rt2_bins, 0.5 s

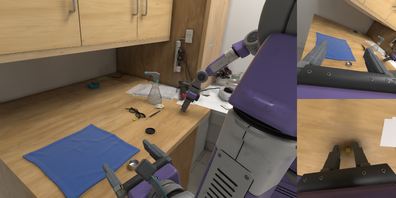R 562 -312 778, 32 12 -94, 36 -93 0, 36. L 365 412 980, 93 -36 -7, -33 -91 26, 94. Camera 134 676 1279, 53 -75 -40, -81 -59 4

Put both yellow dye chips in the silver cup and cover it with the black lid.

0 128 127 119 128 128 128 159 128 128 128 128 128 128 0
